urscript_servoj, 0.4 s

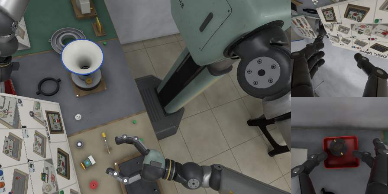R joints 92 14 -122 66 -42 -9 -130, 754 -106 57, 50 5 -87, 11 -99 1, 56, tips 0 -37 136, 23 82 143, 0 36 138, -23 90 139. L joints 24 93 -92 129 47 12 -38, 429 282 176, 81 -57 -12, 57 82 3, 71, tips 0 45 145, 23 -43 147, 0 -44 147, -23 -44 147. Torso joints 749. Base. Camera 466 295 766, -30 -26 -92, -91 35 20
servoj([1.6011, 0.2472, -2.1316, 1.1542, -0.7298, -0.1630, -2.2754]) # right
rq_move(143) # right
set_thumb([0.000, -0.037, 0.136]) # right
set_index([0.023, 0.082, 0.143]) # right
set_middle([0.000, 0.036, 0.138]) # right
set_ring([-0.023, 0.090, 0.139]) # right
servoj([0.4114, 1.6246, -1.5982, 2.2550, 0.8158, 0.2171, -0.6683]) # left
rq_move(111) # left
set_thumb([0.000, 0.045, 0.145]) # left
set_index([0.023, -0.043, 0.147]) # left
set_middle([0.000, -0.044, 0.147]) # left
set_ring([-0.023, -0.044, 0.147]) # left
set_torso([0.749])
set_base([0.000, 0.000, 0.0000])

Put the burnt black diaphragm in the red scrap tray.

servoj([1.7424, 0.3782, -2.0829, 1.4861, -0.8581, -0.2498, -2.1476]) # right
rq_move(124) # right
set_thumb([0.000, -0.042, 0.140]) # right
set_index([0.023, 0.102, 0.130]) # right
set_middle([0.000, 0.040, 0.142]) # right
set_ring([-0.023, 0.101, 0.131]) # right
rq_move(110) # left
set_index([0.023, -0.044, 0.147]) # left
set_base([0.000, 0.000, -0.0003])
